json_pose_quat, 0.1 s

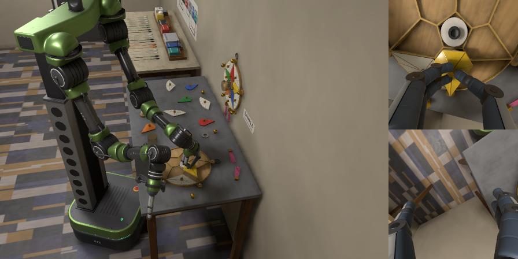R 520 -451 972, 0 0 -100, 0 100 0, 126, tips 0 -75 146, 12 74 147, -12 74 147. L 596 -103 873, -1 1 -100, 73 68 0, 1, tips 0 10 144, 12 -8 146, -12 -8 146. Base. Camera 839 -1263 2110, -15 75 -64, 97 23 4
{"right": {"position": [0.520, -0.451, 0.972], "rotation": [0.002, -0.002, -1.000, -0.001], "gripper": 0.126, "thumb": [0.000, -0.075, 0.146], "index": [0.012, 0.074, 0.147], "middle": [-0.012, 0.074, 0.147]}, "left": {"position": [0.596, -0.103, 0.873], "rotation": [0.005, -0.400, -0.916, -0.002], "gripper": 0.001, "thumb": [0.000, 0.010, 0.144], "index": [0.012, -0.008, 0.146], "middle": [-0.012, -0.008, 0.146]}, "base": [0.000, 0.000, 0.000]}

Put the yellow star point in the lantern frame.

{"left": {"position": [0.598, -0.107, 0.856], "rotation": [0.001, -0.403, -0.915, 0.000], "gripper": 0.000, "thumb": [0.000, 0.000, 0.139], "index": [0.012, 0.000, 0.142], "middle": [-0.012, 0.001, 0.142]}}
